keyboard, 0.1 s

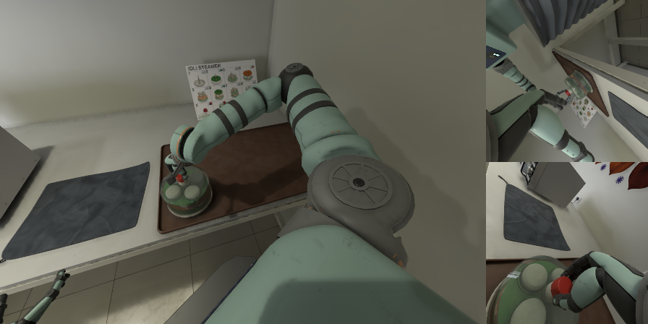R -204 417 327, -1 100 0, -81 -1 58, 28, tips 10 17 104, 17 57 105, 2 58 105. L -420 413 37, -34 21 91, -94 0 -35, 81, tips 13 10 103, 18 -89 104, 3 -90 105. Base. Head -44 47. Camera 1554, 0 73 68, 100 0 0

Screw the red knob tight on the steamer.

R> e3 x15
